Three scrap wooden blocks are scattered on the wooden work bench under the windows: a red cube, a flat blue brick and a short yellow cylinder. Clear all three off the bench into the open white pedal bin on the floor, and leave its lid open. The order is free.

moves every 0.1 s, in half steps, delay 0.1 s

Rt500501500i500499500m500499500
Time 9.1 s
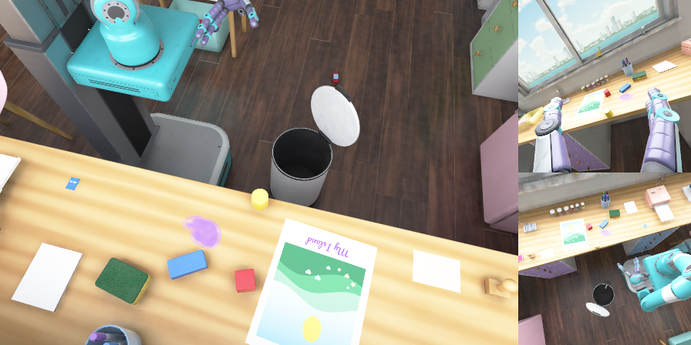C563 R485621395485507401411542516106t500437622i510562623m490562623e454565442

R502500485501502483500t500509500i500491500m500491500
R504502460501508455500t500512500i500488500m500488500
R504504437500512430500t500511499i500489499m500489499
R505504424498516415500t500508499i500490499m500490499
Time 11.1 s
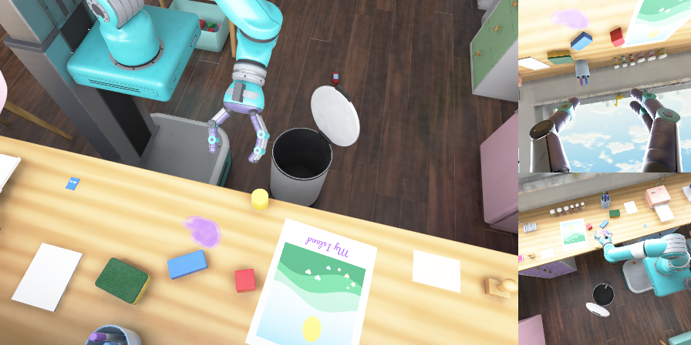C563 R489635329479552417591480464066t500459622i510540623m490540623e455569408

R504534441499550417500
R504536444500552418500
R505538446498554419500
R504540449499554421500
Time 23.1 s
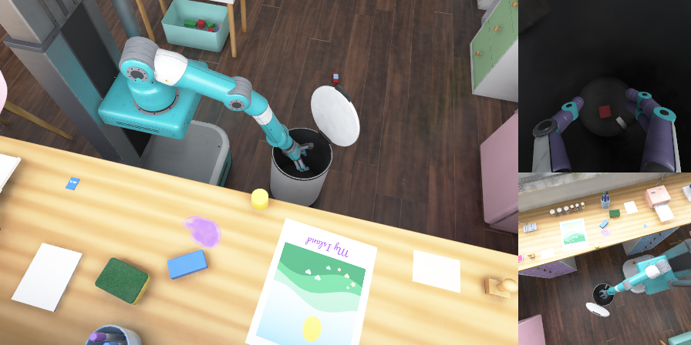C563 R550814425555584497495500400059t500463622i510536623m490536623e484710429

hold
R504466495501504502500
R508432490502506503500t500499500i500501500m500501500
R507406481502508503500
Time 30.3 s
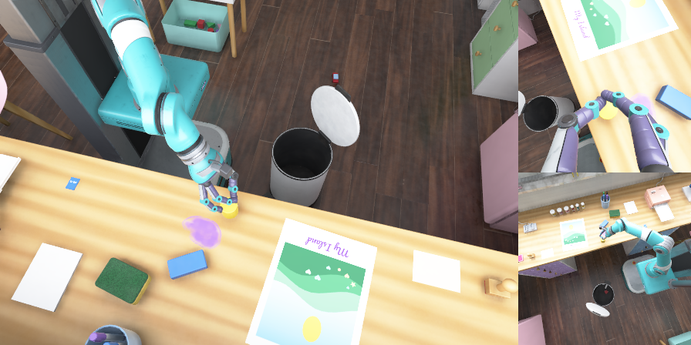C563 R486666322546582465440500420006t500496621i510502623m490532623e432612401

Rm500495500
Rt500495500i500507500m500486500
Rt500483499i500514499m500492500
Rt500475500i500524500m500504500
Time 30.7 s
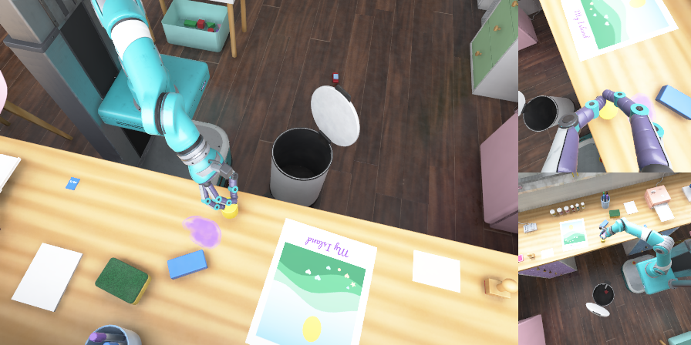C563 R486666322546582465440500420006t500493622i510505623m490523623e432612401

Rt500471500i500529500m500516500
Rt500477500i500526500m500518500
hold
hold
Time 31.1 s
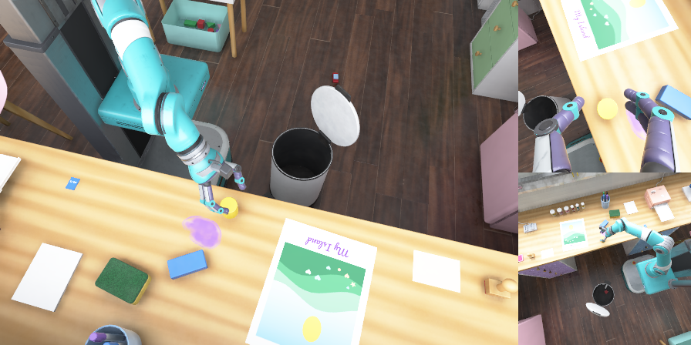C563 R486666322546582465440500420058t500463623i510535623m490536623e432612401

hold
hold
hold
R494530501
R486560504t500505500i500495500m500496500
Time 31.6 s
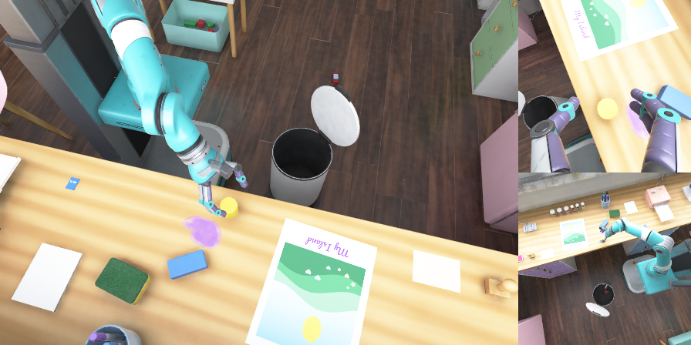C563 R486667322546582465440500420066t500459622i510540623m490540623e432612401

R485574507t500506500m500495500
R488568507t500505500i500495500m500495500
R491550505501500502500t500502500i500495500m500495500
R495532503t500504500i500495500m500495500
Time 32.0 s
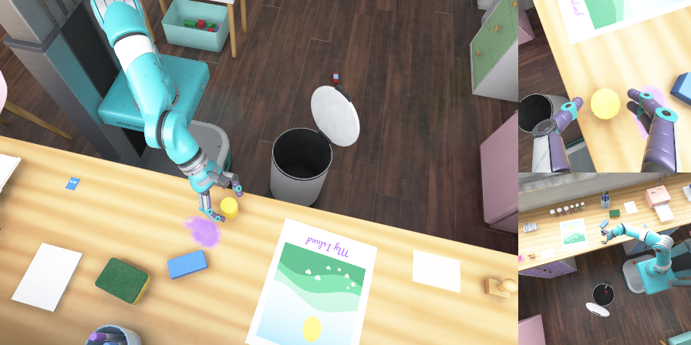C563 R483681323546582465440500420057t500464622i510535623m490536623e432612400

R498516501t500504500i500495500m500495500
Rt500505500i500495500m500495500
Rt500505500i500495500m500495500
Rt500505500i500495500m500495500
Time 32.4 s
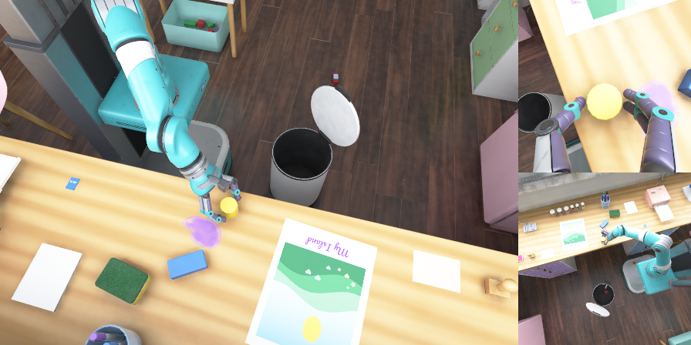C563 R483684324546582466440500420047t500469622i510530623m490530623e432613399

Rt500505500i500495500m500495500
Rt500505500i500495500m500495500
Rt500505500i500495500m500495500
Rt500503500i500495500m500495500
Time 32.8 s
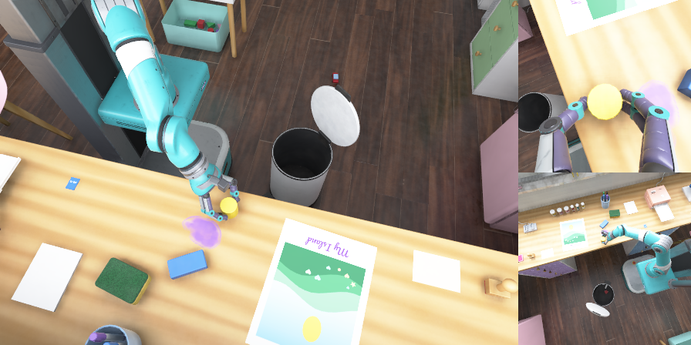C563 R483684323546582466440500420036t500474623i510525623m490525623e432613399

Rt500504499i500498499m500498499
R500496500t500512497i500492498m500492498
R500472500t500520493i500487496m500487496
R500444500t500522492i500484496m500484496
R500420500i500483495m500483495
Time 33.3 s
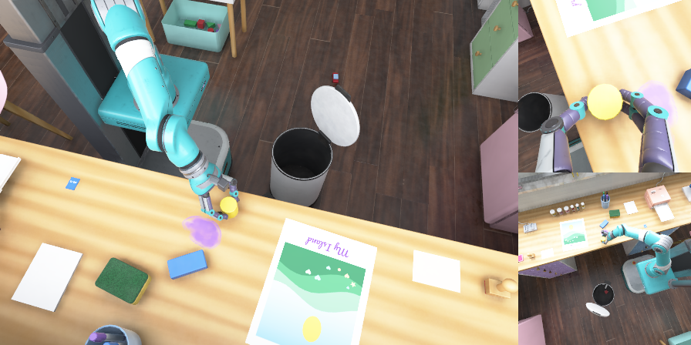C563 R483682323546582466440500420033t500476622i510524623m490524623e432613399

R500412500
R500442500
R500478500
hold
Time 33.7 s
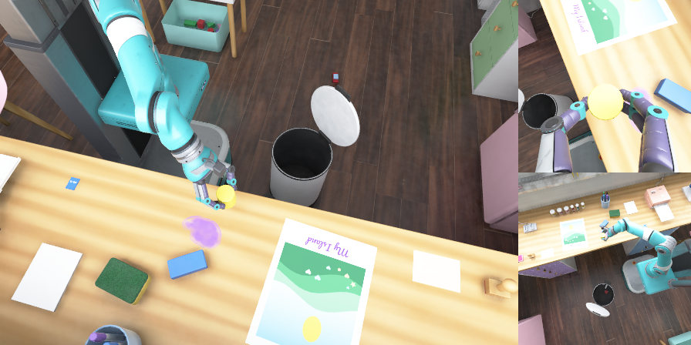C563 R483667324546582466440500420032t500477622i510524623m490523623e430611403

hold
R523500526500498500500
R548504553500494500500
R565510573499492498500
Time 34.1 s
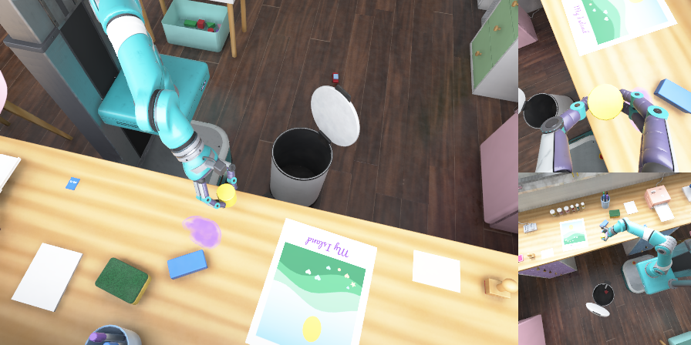C563 R484666325546582466440500420032t500477622i510524623m490523623e431610404

R569518580499490498500
R571528583500490500500
R572538580503490501500
R569550575503490501500
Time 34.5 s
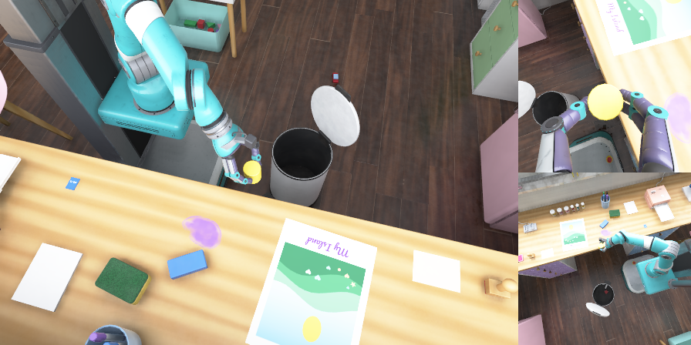C563 R498670341548582468446499416032t500477622i510524623m490523623e433608411

R568560569502490499500
R563570562502492499500
R561576559501492502500
R559582555501492502500
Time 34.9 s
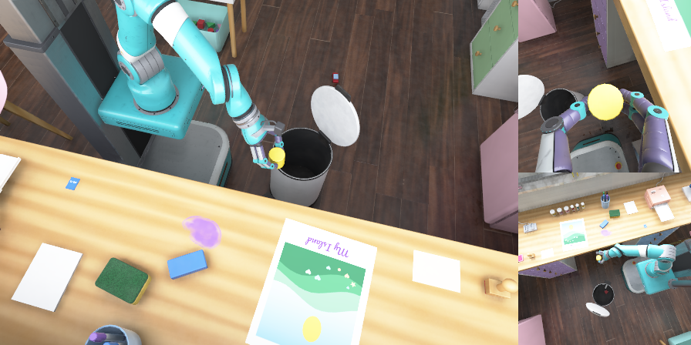C563 R513682356550582472451500413032t500477622i510524623m490523623e440610412

R558584554501492502500
R554586551501492502500
R553588552501492502500
R550590552500492500500
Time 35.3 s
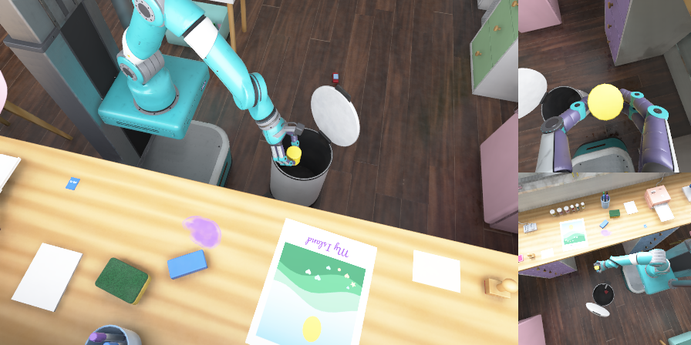C563 R525700368550583475456499410032t500477622i510524623m490523623e451615411

R547590551500492500500
R544592553500492500500
R544592553501490502500
R540592555499490503500
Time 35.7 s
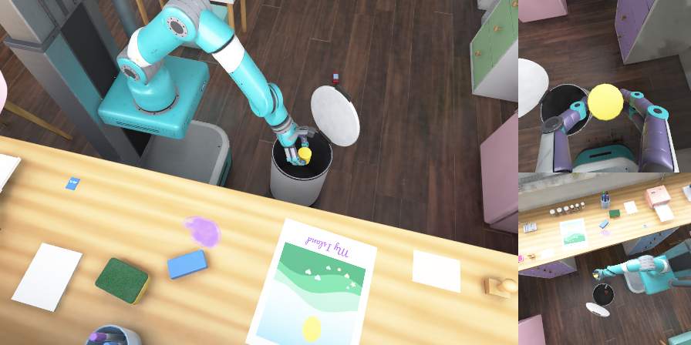C563 R535719378550584478461499408032t500477622i510524623m490523623e465625410

R538592554500490500500
R536594555500490500500
R534596556502490499500
R530596557502490499500
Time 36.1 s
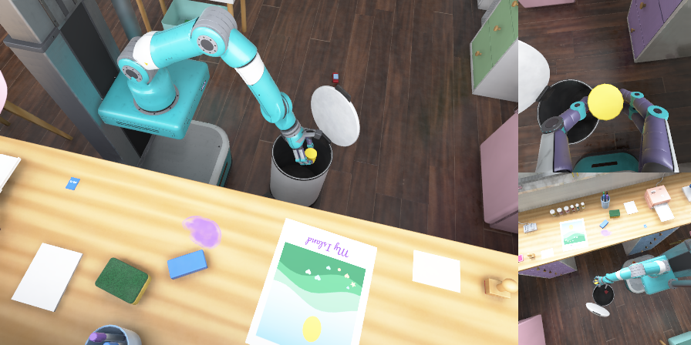C563 R542739390550585482468498405032t500477622i510524623m490523623e477638412

R526596554502490499500
R523598554500490500500
R519598554500490500500
R516600553502490499500
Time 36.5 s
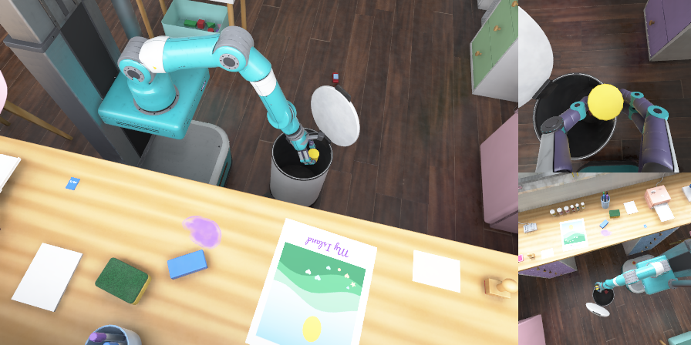C563 R548760401551585486475499403032t500477622i510524623m490523623e487655417

R512602551502488499500
R508602549502488499500
R506602548502488499500
R505604546501490497500
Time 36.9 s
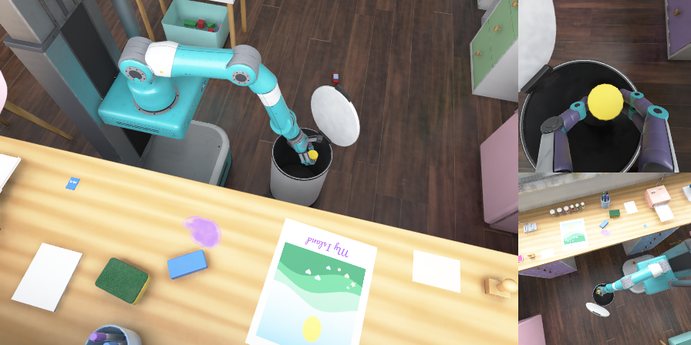C563 R551781413552585491483500402032t500477622i510524623m490523623e491675422

R501606544501490497500
R496598535501490497500
R495586526498490497500t500515495i500487496m500487496
R495566519497492495500t500505499i500495499m500496499
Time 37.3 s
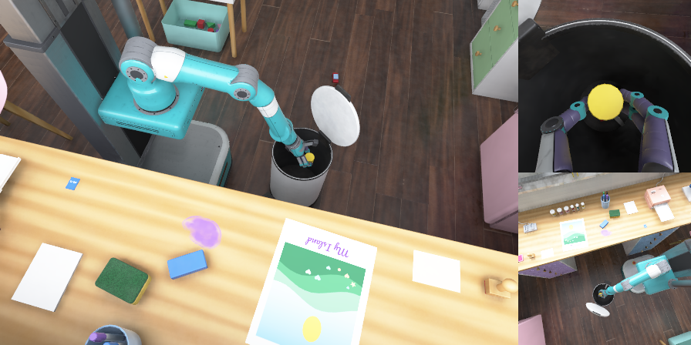C563 R551803422553585495490501400032t500477622i510524623m490523623e489697427

R496546512500494496500t500499500i500501500m500501500
R498524504t500498500i500502500m500502500
Rt500497500i500504500m500503500
R499502498t500497500i500504500m500504500
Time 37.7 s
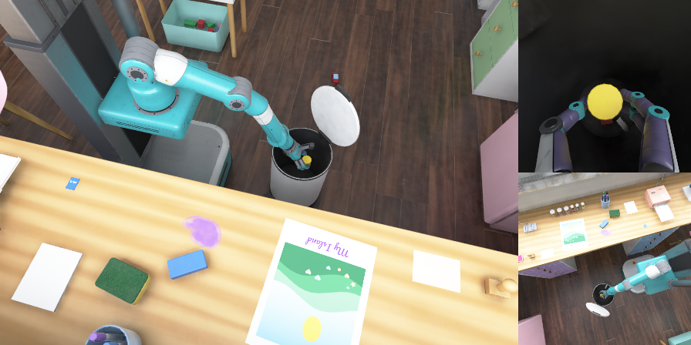C563 R550813425555583497495500400036t500474622i510525623m490525623e484710429

Rt500488500i500512500m500512500
Rt500487500i500512500m500513500
Ri500510500
hold
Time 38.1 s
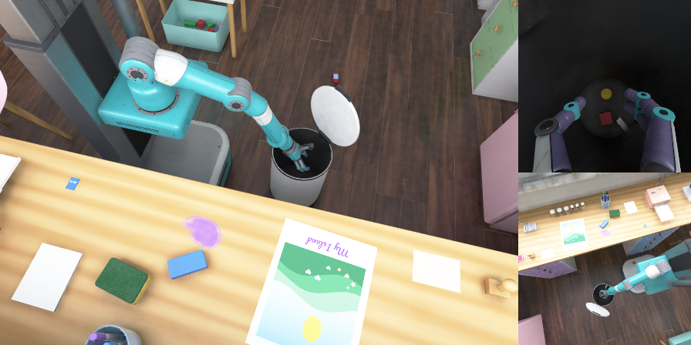C563 R550814425555583497495500400055t500465622i510534623m490534623e484710429

hold
R504466500501502502500t500494500i500506500m500506500
R510430497503504505500t500486500i500514500m500514500
R507404489501506506500t500483500i500519500m500519500
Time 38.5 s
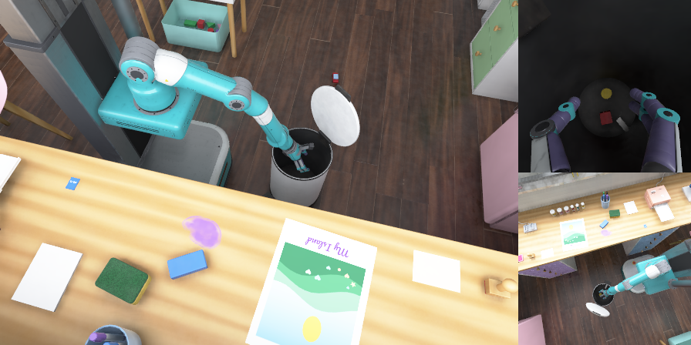C563 R550811425555583497494500400066t500459622i510540623m490540623e485707429

R504394479501508506500
R498390471503510505500t500491500
R495392465503510505500t500495500
R490394460502510503500
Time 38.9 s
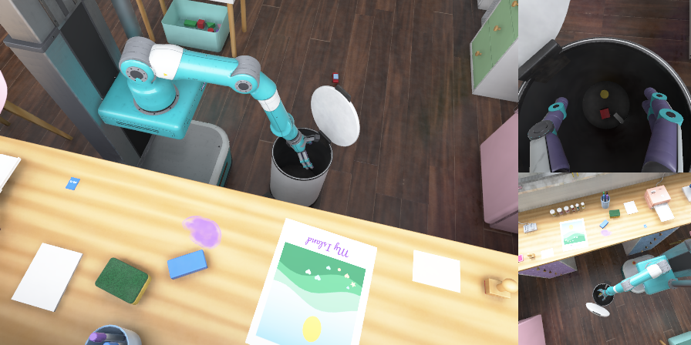C563 R551790421552585496488502401102t500442622i510558623m490558623e491683426

R487396456502510503500t500500499
R483396452501512502500t500501500
R482398450501512502500
R479400450501512502500
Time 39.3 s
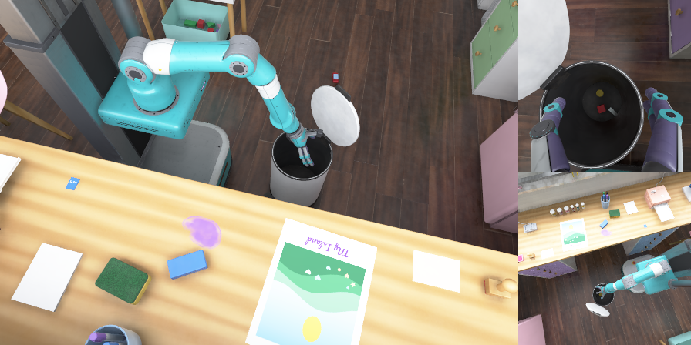C563 R549768412551586493481503402104t500440622i510559623m490559623e489661421

R478400448498514501500
R472402447498514501500
R470402446500514500500
R467404445500514500500
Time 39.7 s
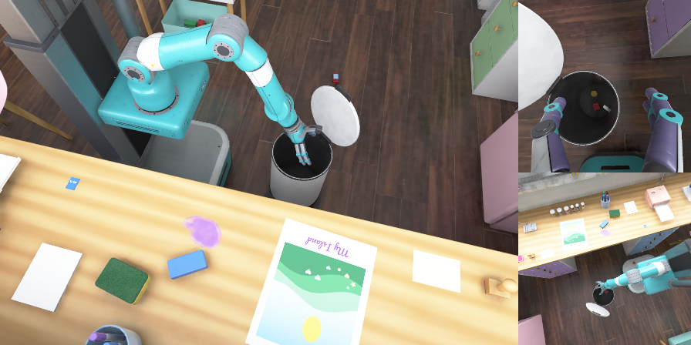C563 R544747401550586488472503404104t500441622i510559623m490559623e481643417

R466406444498514501500
R463408443498514501500
R459408443498516501500
R456410443499518503500
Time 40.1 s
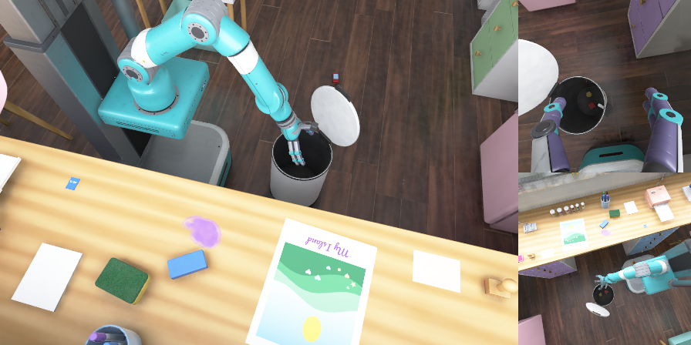C563 R537728390549585483463503407104t500441622i510559623m490559623e470628414

R455410441499518503500
R450412441498518501500
R449412442498518501500
R446416442498520501500
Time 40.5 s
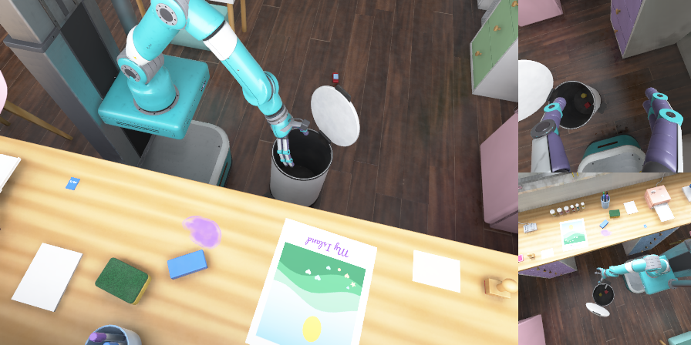C563 R527709379546585476451502413104t500441622i510559623m490559623e456617414

R445418440499520503500
R443420441499520503500
R442422439498520501500
R438426437498522501500
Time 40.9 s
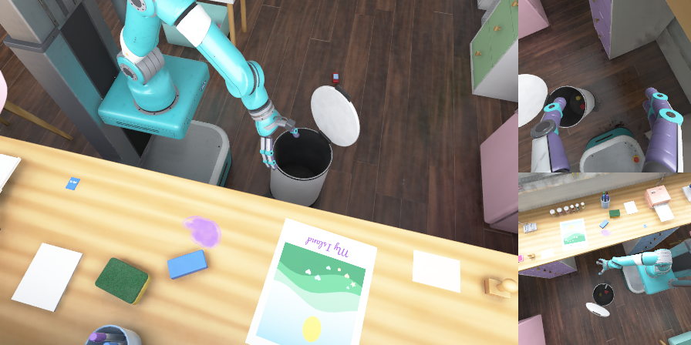C563 R516692367542586470440502420104t500441622i510559623m490559623e444610415

R437430435499522503500
R435434432499522503500
R433436428498522501500
R434444426498522501500
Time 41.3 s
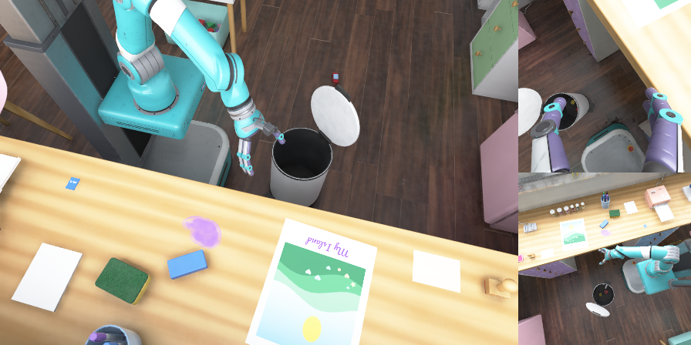C563 R503677353537586464428501430104t500441622i510559623m490559623e436607416

R433448424499522503500
R431458420499522503500
R430464419498522501500
R429472417498520501500
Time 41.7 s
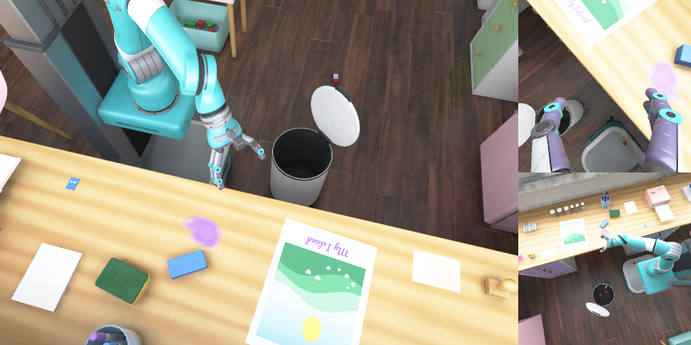C563 R488666337530586458419501442104t500441622i510559623m490559623e432607413

R428480415498520501500
R428490413499522503500
R429500414499522503500
R432514415498520501500
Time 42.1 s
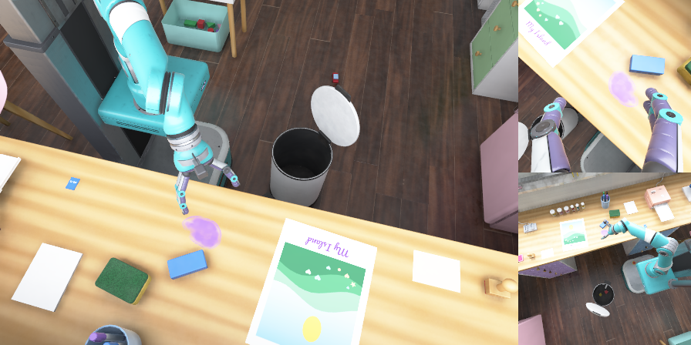C563 R473662319523586454411500455104t500441622i510559623m490559623e431610404

R440522420498518501500
R454526432500514500500
R469526449500512500500
R483516473
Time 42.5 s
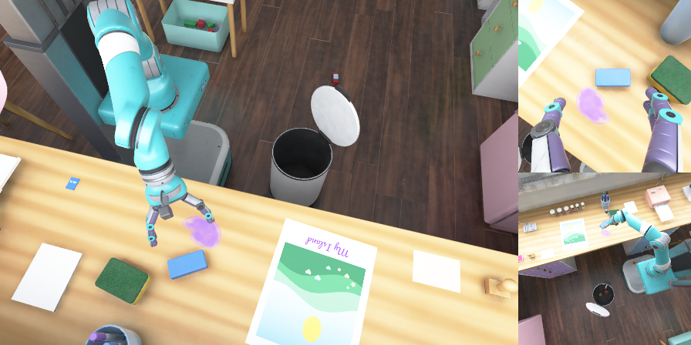C563 R461666303517586452406500466104t500441622i510559623m490559623e430616393

R495506491
hold
hold
R507532489
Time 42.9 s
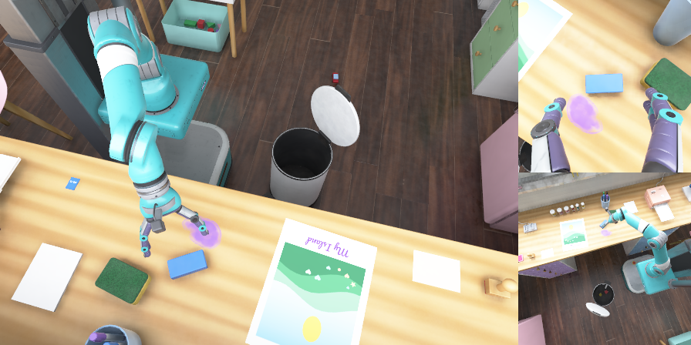C563 R458668299516586452405500469104t500441622i510559623m490559623e430618390

R512562477t500504500i500496500m500496500
R514576468t500505500i500495500m500495500
R510570470i500495500m500495500
R508554479t500501500i500499500m500499500
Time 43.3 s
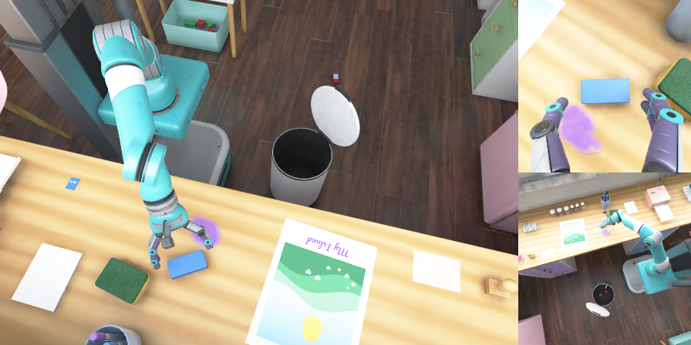C563 R460680295516586452405500469096t500445623i510555623m490555623e432622385

R504532488t500505501i500496501m500496501
R503514493t500501500i500499500m500499500
Rt500504501i500496501m500496501
Rt500510501i500490501m500490501
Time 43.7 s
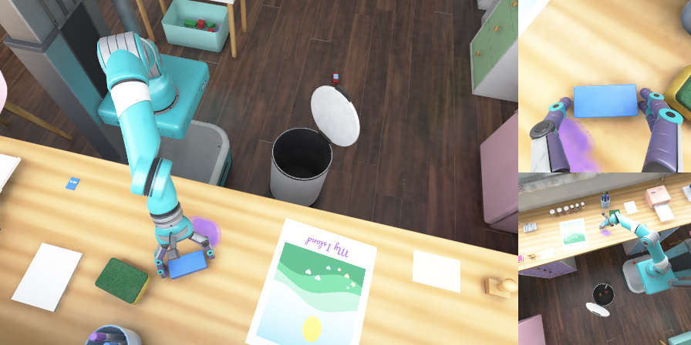C563 R461686292515586452405500469090t500447623i510552624m490553624e433626381

Rt500512501i500490501m500489501
Rt500517501i500486501m500484501
Rt500517499i500485500m500483500
Rm500486500
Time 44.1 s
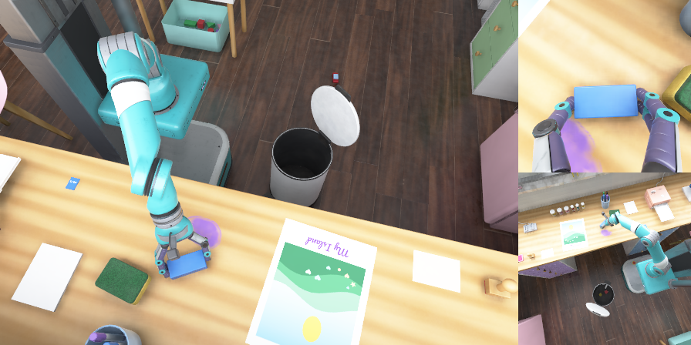C563 R461686292515586451405499469076t500456624i510546624m490546624e433626381

R501498502t500518498i500482499m500484500
R501482502t500519498i500481499m500483500
R501460502t500521498
R499440505i500482499m500484499
R499432510
